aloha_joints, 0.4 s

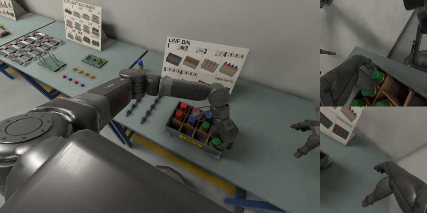R joints 63 78 -72 123 -127 61 -128, 425 -332 1025, 0 0 -100, 100 1 0, 96, tips 15 -12 123, 21 106 124, 4 106 125, -13 107 122, -28 104 102. L joints 63 13 -82 90 94 -65 -52, 330 -97 938, -2 -2 -100, 50 86 -3, 24, tips 15 -28 124, 23 -67 125, 7 -66 125, -10 -43 56, -22 -41 51. Torso joints 396. Base. Head 28 56. Camera 55 31 1475, 49 26 -83, 47 -88 0
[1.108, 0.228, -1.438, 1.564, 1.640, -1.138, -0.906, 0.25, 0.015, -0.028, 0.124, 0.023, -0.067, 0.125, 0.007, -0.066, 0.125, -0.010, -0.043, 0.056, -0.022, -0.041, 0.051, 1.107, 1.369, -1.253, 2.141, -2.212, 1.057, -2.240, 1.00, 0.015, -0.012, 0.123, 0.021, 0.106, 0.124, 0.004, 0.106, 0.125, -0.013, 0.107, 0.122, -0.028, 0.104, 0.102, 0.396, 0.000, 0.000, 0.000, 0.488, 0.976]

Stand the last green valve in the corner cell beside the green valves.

[1.106, 0.222, -1.439, 1.561, 1.638, -1.136, -0.904, 0.11, 0.015, -0.030, 0.123, 0.023, -0.066, 0.124, 0.007, -0.065, 0.124, -0.010, -0.044, 0.056, -0.021, -0.041, 0.051, 1.107, 1.369, -1.253, 2.141, -2.212, 1.057, -2.240, 1.00, 0.015, -0.012, 0.123, 0.021, 0.106, 0.124, 0.004, 0.106, 0.125, -0.013, 0.107, 0.122, -0.028, 0.104, 0.102, 0.396, 0.000, 0.000, 0.000, 0.488, 0.976]
